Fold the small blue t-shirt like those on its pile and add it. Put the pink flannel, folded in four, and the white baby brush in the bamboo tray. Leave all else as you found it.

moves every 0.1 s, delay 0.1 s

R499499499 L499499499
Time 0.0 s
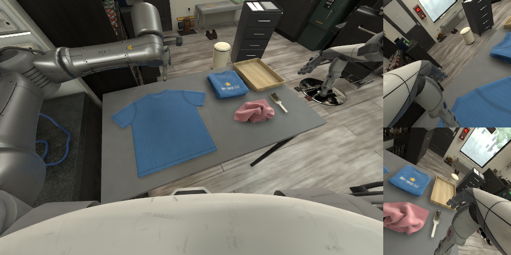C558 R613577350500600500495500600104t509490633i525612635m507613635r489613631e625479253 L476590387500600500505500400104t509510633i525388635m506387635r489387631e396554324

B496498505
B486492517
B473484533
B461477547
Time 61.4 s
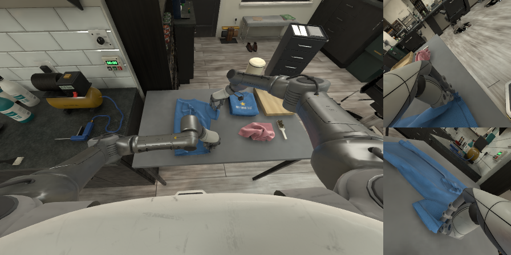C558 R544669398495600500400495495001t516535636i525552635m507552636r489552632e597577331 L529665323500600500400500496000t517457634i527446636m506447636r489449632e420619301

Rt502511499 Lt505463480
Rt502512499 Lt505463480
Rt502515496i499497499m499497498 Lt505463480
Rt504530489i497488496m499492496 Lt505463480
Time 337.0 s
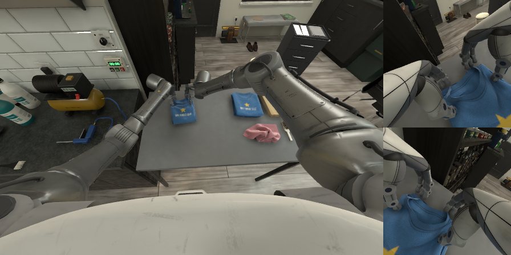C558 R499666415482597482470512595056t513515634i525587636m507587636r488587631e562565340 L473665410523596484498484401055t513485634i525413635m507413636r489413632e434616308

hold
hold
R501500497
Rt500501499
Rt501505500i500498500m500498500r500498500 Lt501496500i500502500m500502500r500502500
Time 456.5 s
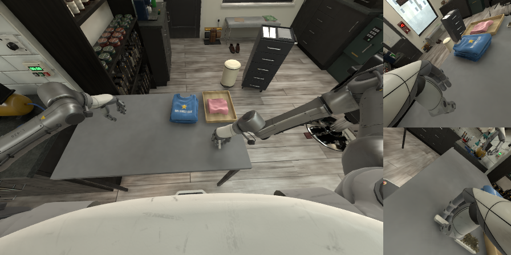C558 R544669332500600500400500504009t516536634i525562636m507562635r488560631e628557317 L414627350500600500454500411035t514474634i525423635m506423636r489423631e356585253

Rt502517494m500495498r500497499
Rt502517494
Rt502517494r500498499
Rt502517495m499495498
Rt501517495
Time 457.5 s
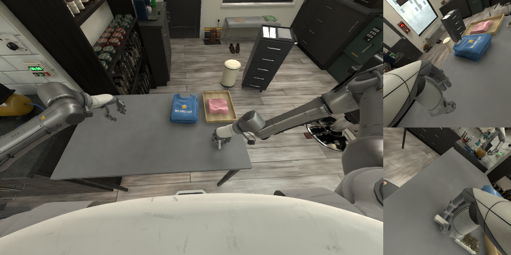C558 R544669332500600500400500504009t516536634i525562635m506561635r488560631e628557317 L414627350500600500454500411035t514474634i525423635m506423636r489423631e356585253

Rt501518494
Rt501518494
Rt501518494
R501497499t501518494
R501495499t501518494
R500493499t501518494
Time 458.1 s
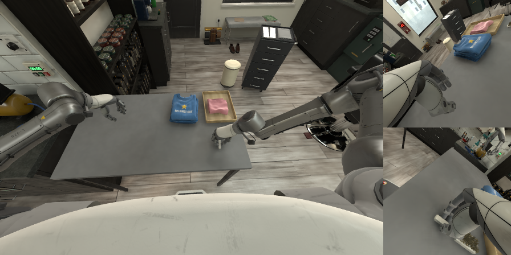C558 R544669332500600500400500504009t516536634i525562636m506561635r488560631e628557317 L414627350500600500454500411035t514474634i525423635m506423636r489423631e356585253

R500491499t501518494
R500489499t501518494i498490496
R500488499t501518494
R500488499t501518494
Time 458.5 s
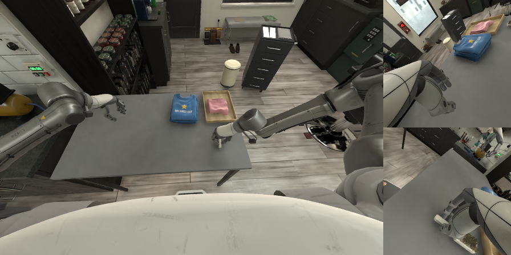C558 R544665332500600500400500504009t516536634i525562636m506561635r488560631e628554317 L414627350500600500454500411035t514474634i525423635m506423636r489423631e356585253

R501489500t501518494
R501492500t501518494
R500494499t501518494
Rt501518494
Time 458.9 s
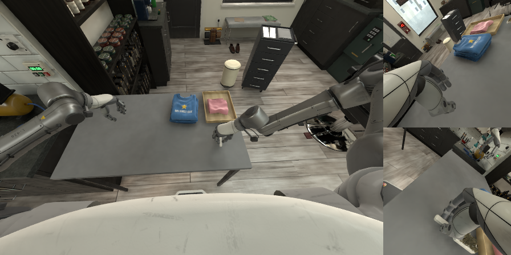C558 R544661332500600500400500504009t516536634i525562636m506561635r488560631e628550317 L414627350500600500454500411035t514474634i525423635m506423636r489423631e356585253

Rt501518494
R501499499t501518494
Rt501518494
Rt501518494
R500495502500503500500t501518494
R500490505500506500500t501518494
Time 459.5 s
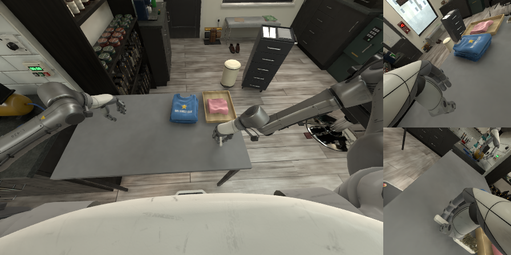C558 R544660332500600500400500504009t516536634i525562636m506561635r488560631e628549317 L414627350500600500454500411035t514474634i525423635m506423636r489423631e356585253

R499485509500510500500t501518494
R499483512501513500500t501518494
R498485515500516500500t501518494
R499488517500518499500t501518494
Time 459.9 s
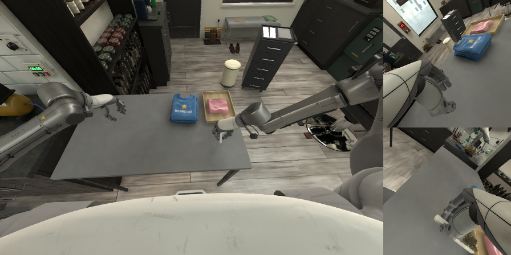C558 R544655335500600500402500517009t516536634i525562636m506561635r488560631e629545316 L414627350500600500454500411035t514474634i525423635m506423636r489423631e356585253

R498491518500519499500t501518494e495492505
R498492518500519499500t501518494e493494506
R498493519500518499500t500518494r500499500
R498494519500518499500t500518494
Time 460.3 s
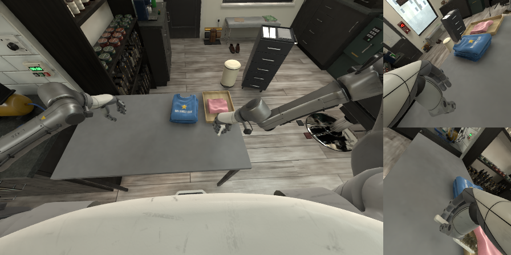C558 R543652343501600498410502543009t516536634i525562636m506561635r488560631e628543317 L414627350500600500454500411035t514474634i525423635m506423636r489423631e356585253

R498495519500518498500t500518494
R498495519500518498500t500518494r501498499
R498496519500518499500t500518494
R499497519500519499500t500518494
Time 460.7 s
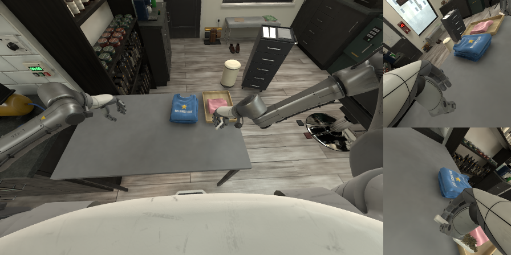C558 R542649352503600497424504565009t516536634i525562635m506562635r489560631e624541320 L414627350500600500454500411035t514474634i525423635m506423636r489423631e356585253

R499499520500518498500t500518494
R498499520499518498500t500518494
R498500520499518499500t500518494e482499513
R498501520499518499500t500518494
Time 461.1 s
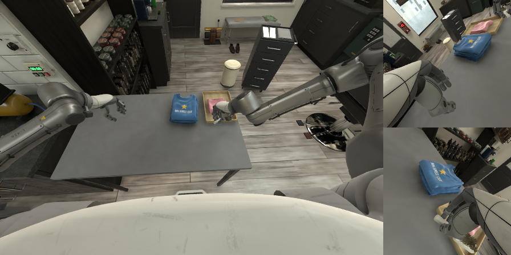C558 R541649360503600494444507583009t516536634i525562635m506562635r489560631e620541323 L414627350500600500454500411035t514474634i525423635m506423636r489423631e356585253

R499502520499518499500t500518494
R499503520498518499500t500518494
R499504521498518499500t500518494
R499505522499518498500t500518494
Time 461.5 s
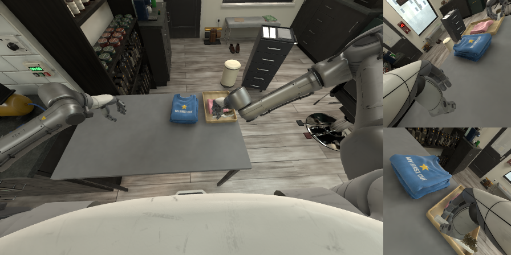C558 R541651369502600490468510594009t516536634i525562635m506562635r489560631e614541328 L414627350500600500454500411035t514474634i525423635m506423636r489423631e356586253

R499507522499517498500t500518494e477504513
R499509521499515499500t500518494e478504512
R499512518499512500500t500518494e480510510
R500513514499508499500t500518494e485511508
